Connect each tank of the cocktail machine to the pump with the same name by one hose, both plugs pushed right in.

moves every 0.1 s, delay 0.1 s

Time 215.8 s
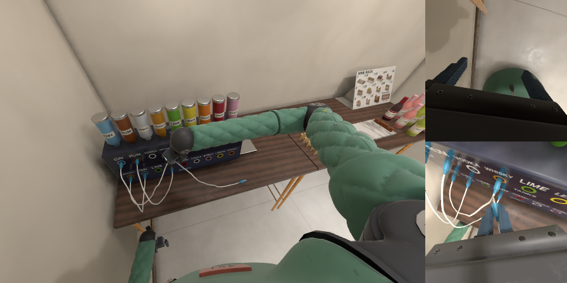C546 R459646362465588532568501573012e599597373 L417803308499600502596501530110e438686196

R472498496500516500500
R473499495500517500500
R475500495500517500500
R476502496501516500500
R478504497501516500500e461511498
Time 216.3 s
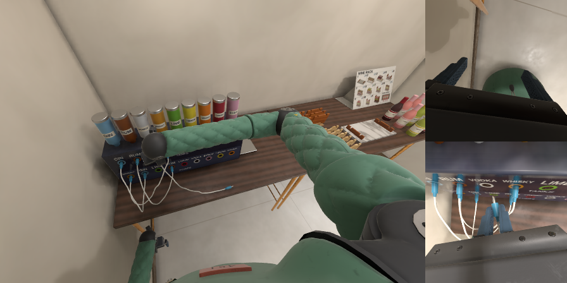C546 R443646360476588541587501549012e575604375 L418803308499600502596500530110e438686196

R483505497500513500500
R488504498500509500500
hold
R499499499
hold
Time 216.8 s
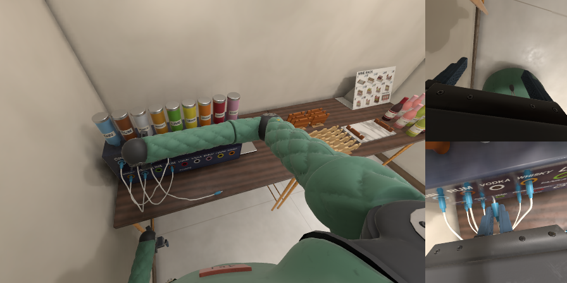C546 R434648359485588545595501531012e562609374 L418803308499600502596500530110e439686196

hold
hold
hold
R502498500
R503499500
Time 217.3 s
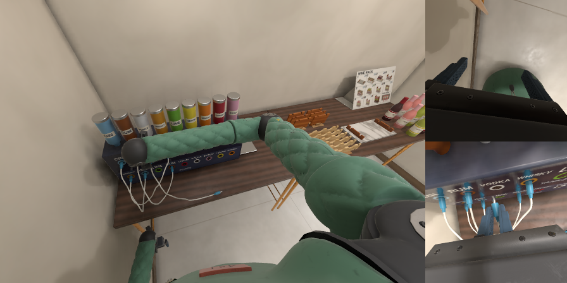C546 R434648359485588545595501531012e561609374 L418803308499600502596500530110e438686196

hold
hold
hold
hold
hold
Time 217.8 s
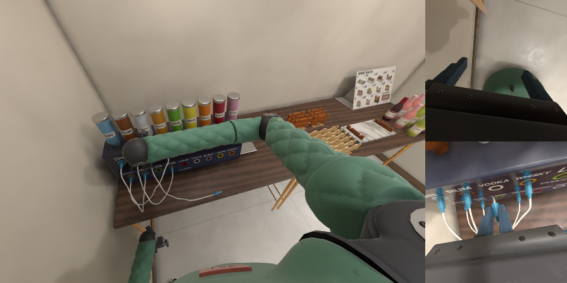C546 R435648359485588545595501531012e562609374 L418803308499600502596500530110e438686196

hold
hold
hold
R500505499500501500500
R499514499
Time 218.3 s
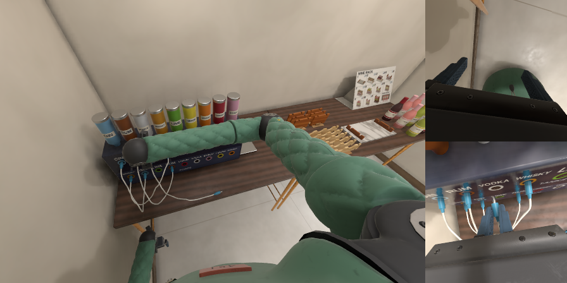C546 R435648359485588545595501531012e562609374 L418803308499600502596500530110e438686196

R499522500500501500500
R499525500500502500500e500511495
R500527500
R500527500500502500500
R501527500
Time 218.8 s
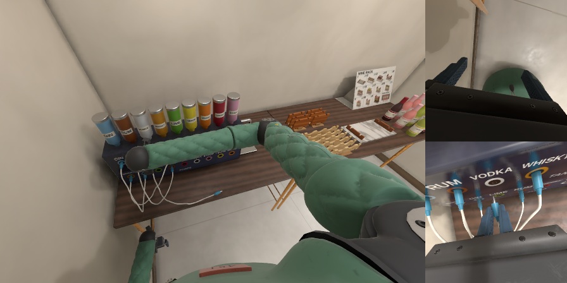C546 R434660359486588546596500528012e562614372 L418803308499600502596500530110e438686196

R501526499500501501500e501511494
R502527499
R503527499
R504527501e503510494
R504526502
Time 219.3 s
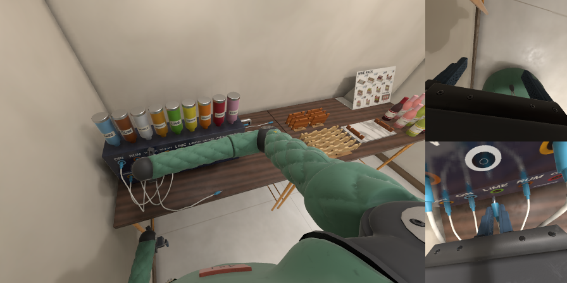C546 R434675360487588546596501527012e563621368 L418803308499600502596500530110e438686196

R504520502
R503513502
R502506501
hold
hold
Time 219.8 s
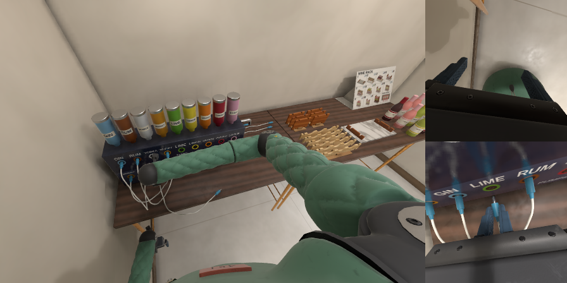C546 R435685361486588546596501527012e564624366 L418803308499600502596500530110e438686196

hold
R500497501501501500500
R500497502
R499497503
R499498504
R499498504
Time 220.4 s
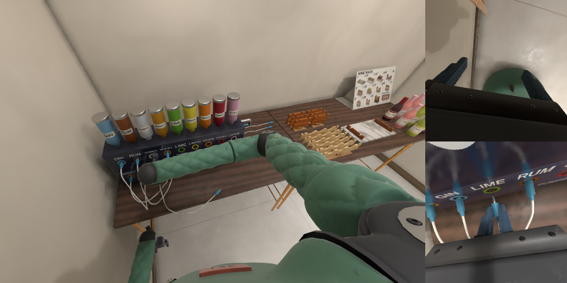C546 R435685362487588546597501526012e564624366 L418803308499600502596500530110e438686196

R499498504
R499498504
R500499504e498496502
R500499503
R500498503
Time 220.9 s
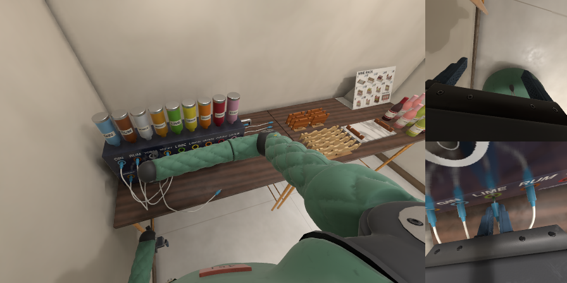C546 R434685365487588547597501526012e563623366 L418803308499600502596500530110e438686196

R500499503
R500498504
R500498504
R500498504
R499498504
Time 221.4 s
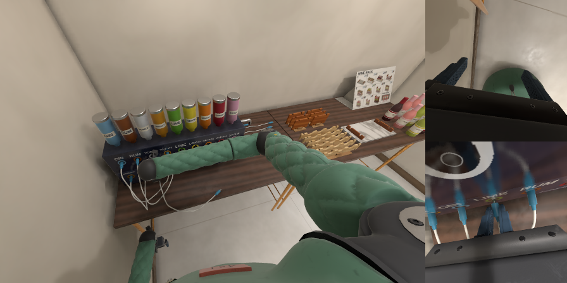C546 R433685367487588546597501526012e563623367 L418803308499600502596500530110e438686197

R499498504
R499498504
R499498505
R499498505
R499498506
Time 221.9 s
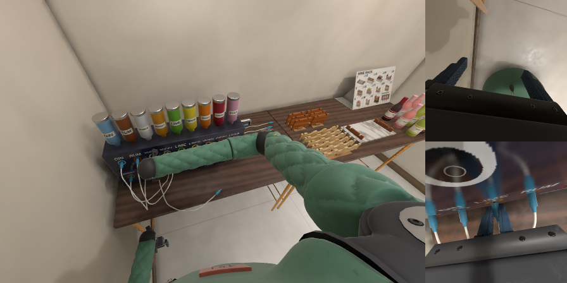C546 R433685368487588545597501526012e562623367 L418803308499600502596500530110e438686197

R500498505
R500498505
R499498506
hold
R501499500500500500500
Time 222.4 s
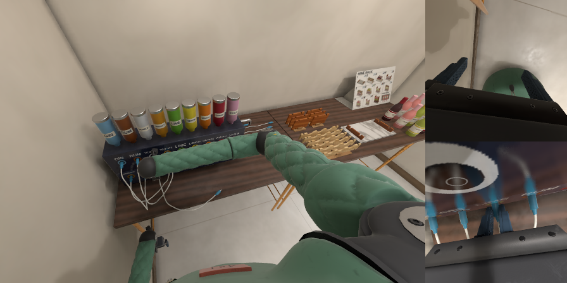C546 R433685369487588545597501526012e562623367 L418803308499600503596500530110e438686197

R501499500501500500500
hold
hold
hold
hold
R501498499501500500500
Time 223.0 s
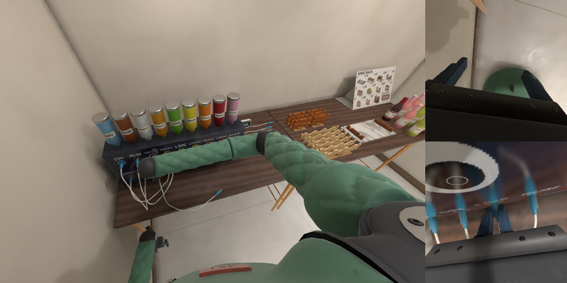C546 R433685368487588545597500526012e563623367 L418803308499600502596500530110e438686197

R501498497
hold
hold
hold
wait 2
R501498498500500501514
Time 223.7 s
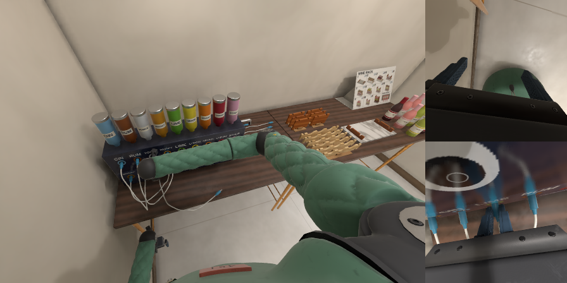C546 R433685368488588546597500526012e563623366 L418803308499600502596500530110e438686196

R500498499500500501512
R500498499500500500500
hold
hold
hold
hold
